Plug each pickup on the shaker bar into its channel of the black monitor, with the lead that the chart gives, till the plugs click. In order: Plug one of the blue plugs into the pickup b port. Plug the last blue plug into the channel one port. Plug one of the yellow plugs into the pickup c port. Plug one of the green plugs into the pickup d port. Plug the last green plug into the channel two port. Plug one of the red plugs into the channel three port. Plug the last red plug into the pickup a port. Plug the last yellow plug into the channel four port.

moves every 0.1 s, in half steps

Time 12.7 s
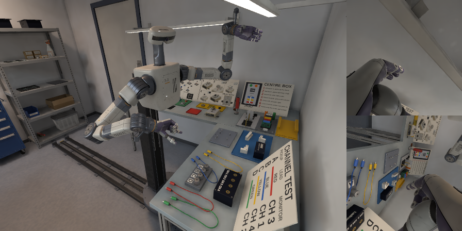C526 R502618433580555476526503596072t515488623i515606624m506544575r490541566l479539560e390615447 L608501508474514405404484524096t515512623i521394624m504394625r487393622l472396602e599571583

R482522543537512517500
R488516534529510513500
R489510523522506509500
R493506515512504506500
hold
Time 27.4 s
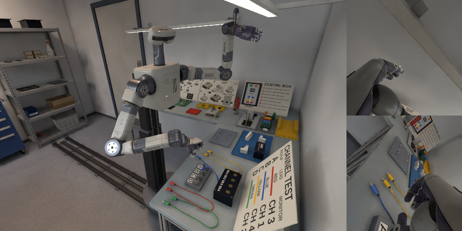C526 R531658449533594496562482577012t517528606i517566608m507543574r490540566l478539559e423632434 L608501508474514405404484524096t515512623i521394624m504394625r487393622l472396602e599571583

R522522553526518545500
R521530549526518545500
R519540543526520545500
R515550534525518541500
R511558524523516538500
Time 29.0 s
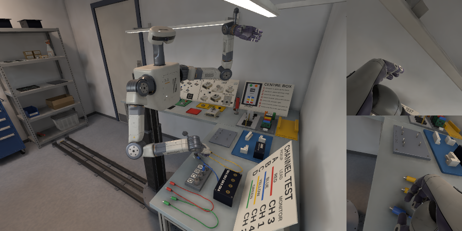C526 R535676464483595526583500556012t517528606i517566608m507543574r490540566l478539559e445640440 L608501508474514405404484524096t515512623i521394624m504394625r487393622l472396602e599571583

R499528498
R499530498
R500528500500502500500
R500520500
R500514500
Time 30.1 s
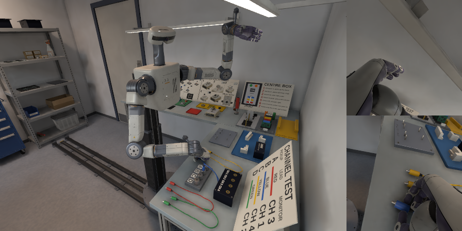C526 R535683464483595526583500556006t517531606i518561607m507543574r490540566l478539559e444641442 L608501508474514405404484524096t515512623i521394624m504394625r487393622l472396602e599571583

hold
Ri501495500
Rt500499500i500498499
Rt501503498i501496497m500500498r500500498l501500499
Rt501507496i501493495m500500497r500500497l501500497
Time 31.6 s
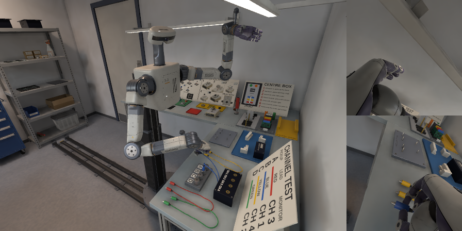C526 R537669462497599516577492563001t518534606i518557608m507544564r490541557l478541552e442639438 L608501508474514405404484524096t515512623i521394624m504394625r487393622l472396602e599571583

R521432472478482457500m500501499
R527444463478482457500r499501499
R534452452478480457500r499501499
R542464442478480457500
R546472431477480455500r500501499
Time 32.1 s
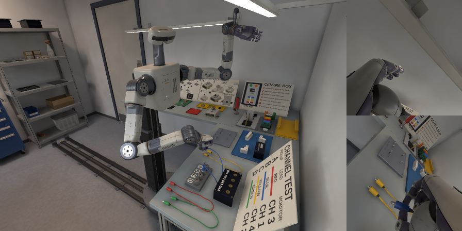C526 R544656453529596500562481576002t518534606i518557608m507545563r490542556l478542551e440635432 L608501508474514405404484524096t515512623i521394624m504394625r487393622l472396602e599571583

R550480423477482455500t501507496i502491495
R554484418478482457500t500506497i501492496
R559490414478482457500i501493496
R560496413477482455500
R560502416477480455500
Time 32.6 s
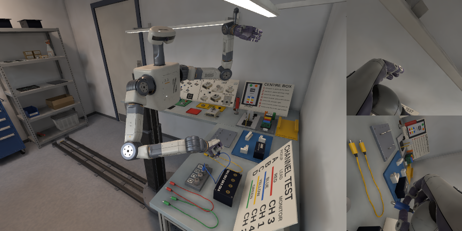C526 R560651431565575490539478589002t518534606i518557608m507545563r490543556l478542551e444633428 L608501508474514405404484524096t515512623i521394624m504394625r487393622l472396602e599571583

R558504420477480455500
R555510430477482455500e554510512
R549520442477482455500e555512521
R541528458476482458500t501507497i502491495
R531532472477484462500t501506498i502492496
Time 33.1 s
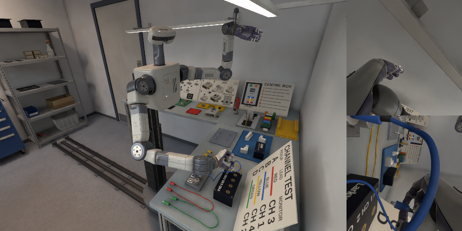C526 R574653414590544491517486598002t518534606i518557608m507545563r490543556l478542551e457635430 L608501508474514405404484524096t515512623i521394624m504394625r487393622l472396602e599571583

R522530486483488470500
R514520492489492478500
R508512497493496488500
Rt500507497
hold
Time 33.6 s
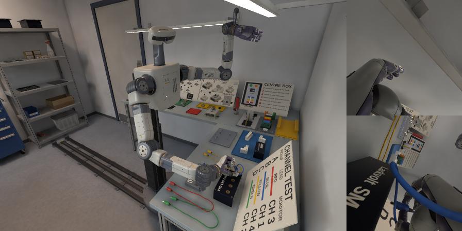C526 R577657412596528494508492599002t518534606i519557609m507545563r490543556l478542551e463635433 L608501508474514405404484524096t515512623i521394624m504394625r487393622l472396602e599571583

hold
hold
R500506500
R498512501
R498514501
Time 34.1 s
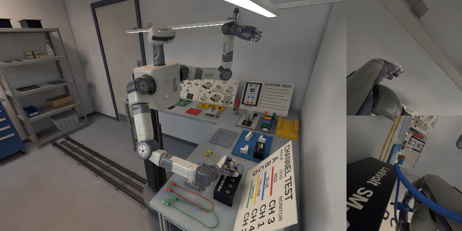C526 R577658412596528494508493599002t517534606i519557609m507545563r490543556l478542551e463635433 L608501508474514405404484524096t515512623i521394624m504394625r487393622l472396602e599571583

R500512500
R500512500
R502510499
R499508498
Rt502508496i501491495
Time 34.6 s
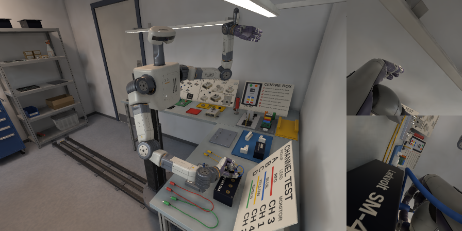C526 R577660413596527494508493599002t517534606i519557609m507545563r490543556l478542551e463636433 L608501509474514405404484524096t515512623i521394624m504394625r487393622l472396602e599571583

Rt502510495i501489494
Rt502511494i501488493
Rt502512494i502487492
Rt502513493i503486491
R502508499t503519489i504481487
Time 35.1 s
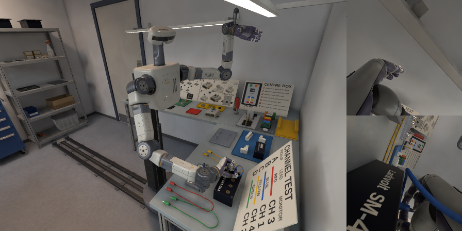C526 R577660412596527494508493599001t517535606i520557608m507545563r490543556l478542551e463636433 L608501509474514405404484524096t515512623i521394624m504394625r487393622l472396602e599571583

R500514497t503520488i503479486
R500518497
R500522497t504520488
R500524497
R499526496
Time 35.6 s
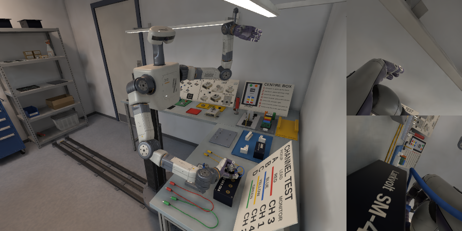C526 R577662412596527494508493599000t516535605i518557608m507545563r490543556l478542551e464635433 L607501509474514405404484524096t515512623i521394624m504394625r487393622l472396602e599571583

R499528496
R499526496
R499524496
hold
hold
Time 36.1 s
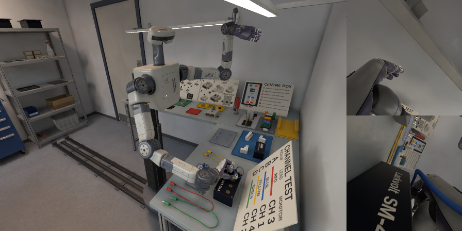C526 R577663412596527494508493599000t515536605i518557608m507545563r490543556l478542551e465635434 L607501509474514405404484524096t515512623i521394624m504394625r487393622l472396602e599571583

hold
R500506497
R500494497
R500492497
hold
hold
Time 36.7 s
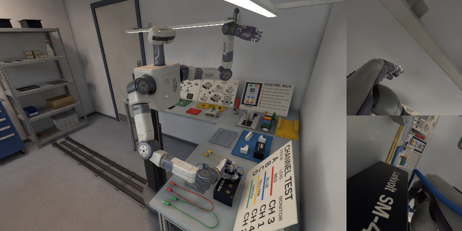C526 R577662412596528494508493599000t517535605i519557608m507545563r490543556l478542551e463636433 L608501508474514405404484524096t515512623i521394624m504394625r487393622l472396602e599571583

hold
R502498499t503518489i504481487m500500501r500500501
Rt502509495i502492493m500499505r500499504l500500502
R499500498t501498500i500504499m499501507r500498508l501497505
Rt501493502i499509500m499499510r500499505l501497507
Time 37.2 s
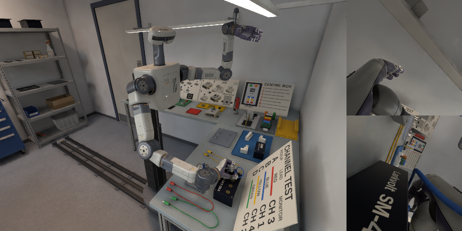C526 R577662412596528494509493599001t517535605i519559608m506544567r490541560l478541553e464636433 L608501508474514405404484524096t515512623i521394624m504394625r487393622l472396602e599571583

R496500501t500492503i498509500
R491500502t500494501m500500502r500500502l500500504
R478498501t500498500i499501500m500500501l500500502
R463492500500500503500t500501499i500499500r500500502
R434480494503502510500r500500502
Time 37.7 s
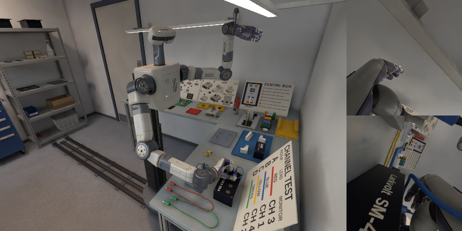C526 R573661412596528494509493599013t518527607i517567608m506543574r490541564l478539560e459636433 L608501508474514405404484524096t515512623i521394624m504394625r487393622l472396602e599571583

R406464487507504517500e406498487
R388454483511508524500r500499501e390488482
R384452488511510529500
R385458503513510535500
R386466524517512540500
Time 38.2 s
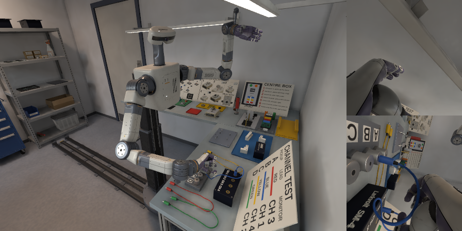C526 R547652410587548490518488598011t517529607i517566608m506543574r490540566l478539560e433632429 L608501508474514405404484524096t515512623i521394624m504394625r487393622l472396602e599571583

R391476548519514546500e388448486
R401482565520514547500e403446490
R425490577521516549500
R454498586521516549500
R489506593521516549500
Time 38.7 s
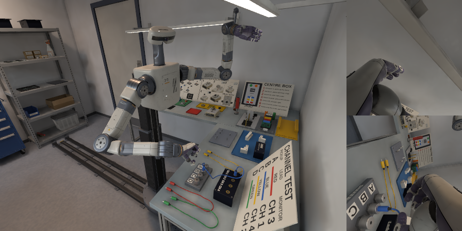C526 R525649426560580492536482592011t517529607i517566608m506543574r490540566l478539560e412619425 L607501509474514405404484524096t515512623i521394624m504394625r487393622l472396602e599571583

R517510597521516549500e551514482
R544514600521516549500e593542491
R562518601521516549500e622556504
R573524603521514549500
R578530599520514550500
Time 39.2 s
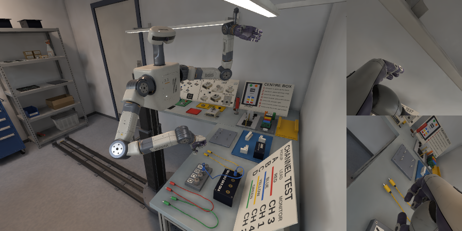C526 R532654449526597501553485583011t517529607i517566608m506543574r490540566l478539560e435628424 L608501508474514405404484524096t515512623i521394624m504394625r487393622l472396602e599571583

R574542590518516549500
R564554580518516549500
R543572555518514544500
R524580532516512538500
R509568513511510524500
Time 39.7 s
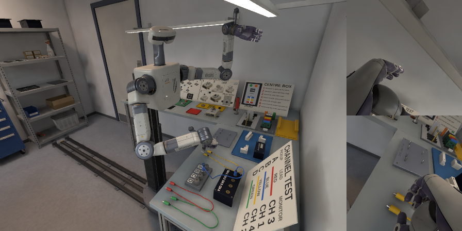C526 R546669468484597517567498574011t517529607i517566608m506543574r490540566l478539560e460636433 L608501509474514405404484524096t515512623i521394624m504394625r487393622l472396602e599571583

R505546506506508515500
R501522502503504508500
hold
hold
R500500500
